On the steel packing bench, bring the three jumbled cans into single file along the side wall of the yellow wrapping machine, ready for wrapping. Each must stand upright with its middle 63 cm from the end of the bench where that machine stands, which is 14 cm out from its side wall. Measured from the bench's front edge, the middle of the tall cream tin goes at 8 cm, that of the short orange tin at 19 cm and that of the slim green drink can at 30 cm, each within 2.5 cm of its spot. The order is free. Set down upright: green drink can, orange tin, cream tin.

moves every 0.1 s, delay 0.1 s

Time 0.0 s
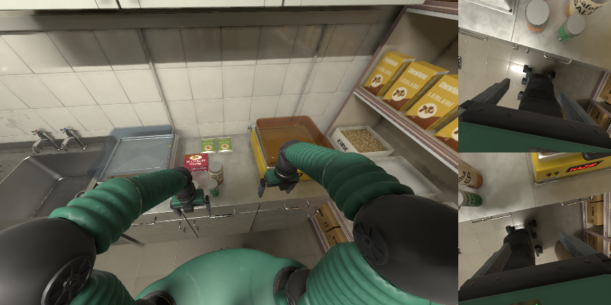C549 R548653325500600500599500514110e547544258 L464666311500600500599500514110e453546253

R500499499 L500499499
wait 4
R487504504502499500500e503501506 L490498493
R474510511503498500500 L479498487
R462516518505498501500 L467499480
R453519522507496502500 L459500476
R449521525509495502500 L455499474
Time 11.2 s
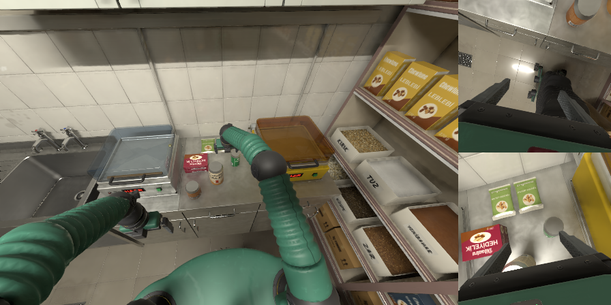C549 R495675404496592539599500510110e528585311 L429665290500600500599500514110e448543237

R458494460496491500500
R458493461496491499500
R458493461496490499500
R458493460496490499500
R458493460497491499500
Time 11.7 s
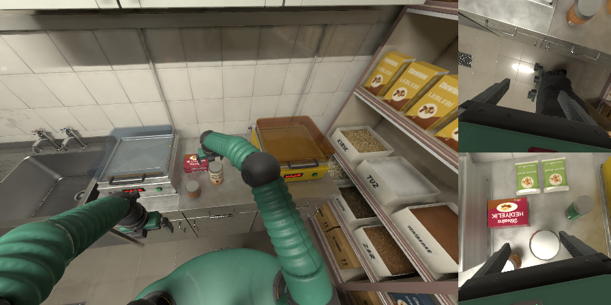C549 R473673384492594532596500527110e520577303 L429666290500600500599500514110e448543237

R459494460497491499500
R459496461497491500500
R462506463497492500500
R467519468497493499500
R479535479498494499500
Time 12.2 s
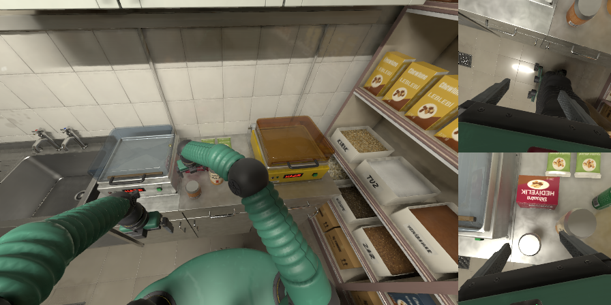C549 R452673365489596526591500541110e512576297 L429666291500600500599500514110e448543237

R491544490498495500500
R499539497499497500500
R502527500
R502513499
hold
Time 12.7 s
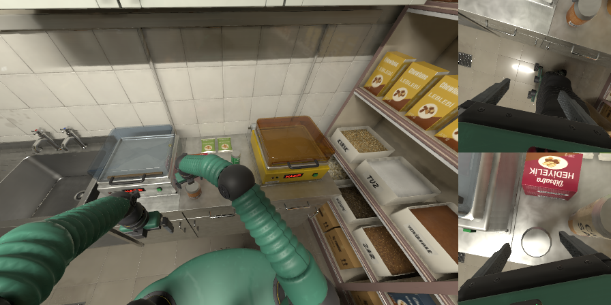C549 R447692361489597523589500546110e506585299 L429666290500600500599500514110e448543237

R501498498500499500500
hold
hold
hold
hold
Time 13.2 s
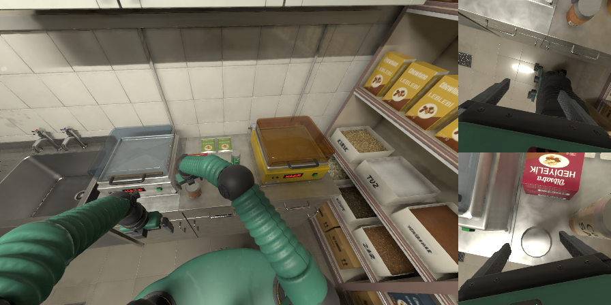C549 R447692361488597523588500547110e506586300 L429666290500600500599500514110e448543237

hold
R502498500
hold
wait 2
R501509499
R501519499
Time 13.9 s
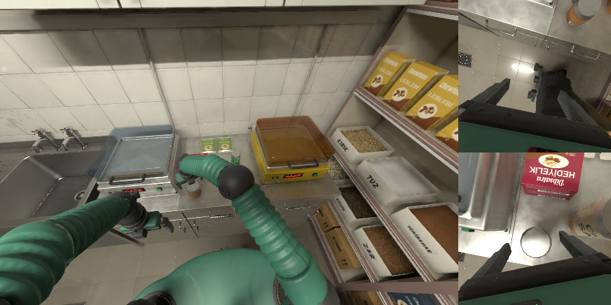C549 R448692361488597523588500547110e506586300 L429666290500600500599500514110e448543237

R501530499e497520508
R501535499e497524510
R501533499e498523509
R501526499e499519507
R501519499
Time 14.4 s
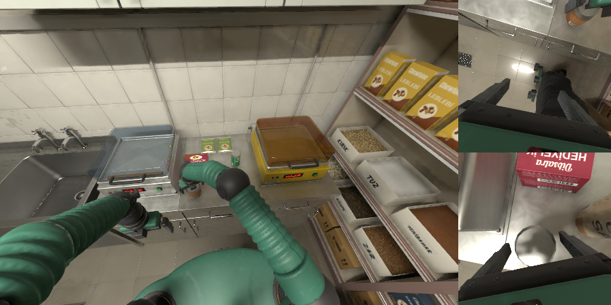C549 R447707361489597522588499547110e504596304 L429666291500600500599500514110e448543237

R501512499
R501505499
hold
hold
R502498499500500501460
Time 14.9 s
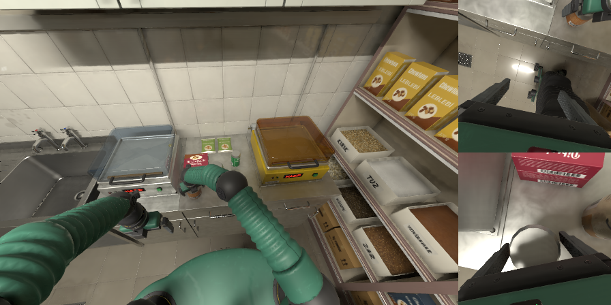C549 R447714361488597523588500547110e504600305 L429666290500600500599500514110e448543237

R502498499500500500460
R501498499500500500460
R500499499500500500470
R501499499
hold
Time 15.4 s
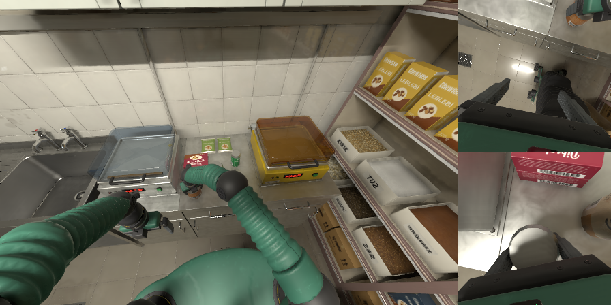C549 R447713361488597523588500547078e504600305 L429666291500600500599500514110e448543237

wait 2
R501488499
R501477499
R500468500
R501468499
R501478498
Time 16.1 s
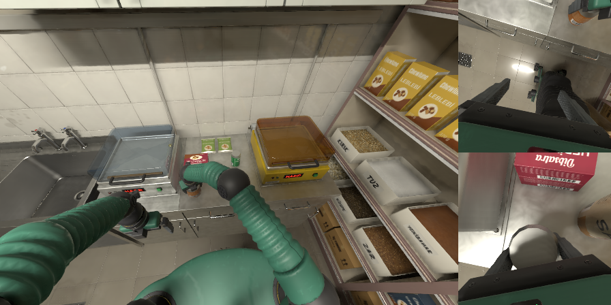C549 R448705361488597522588500547078e506593303 L429666290500600500599500514110e449543237

hold
hold
hold
hold
R515496496501501500500
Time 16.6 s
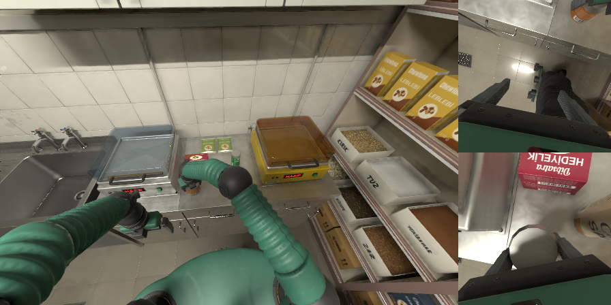C549 R447702361488597522588500547078e506593303 L429666290500600500599500514110e448543237

R530496494501502500500
R545496492500503500500
R554497491499504500500
R558497492499505500500e527477501
R558497495500505500500e527480501
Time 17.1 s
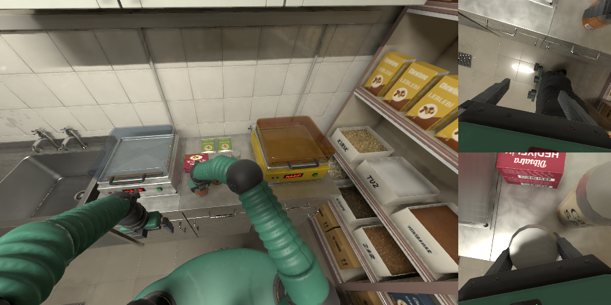C549 R463702358489596524590500544078e513582302 L429666290500600500599500514110e449543237

R557497499500505500500
R557497503500506499500
R556497511499506499500
R553497519500506500500
R548497528500506500500
